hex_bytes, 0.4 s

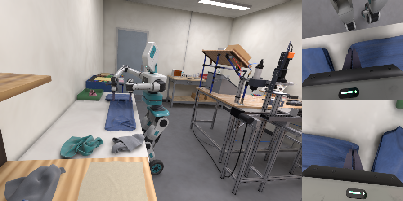R -406 573 1772, 0 100 1, -16 -1 99, 6. L -208 571 1805, 0 100 2, 17 2 -99, 4. Base. Camera 1455, 3 29 96, 100 -9 0

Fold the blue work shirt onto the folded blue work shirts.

80A8405667757EB7F4F918157BD5779637F87F8FDA800800800
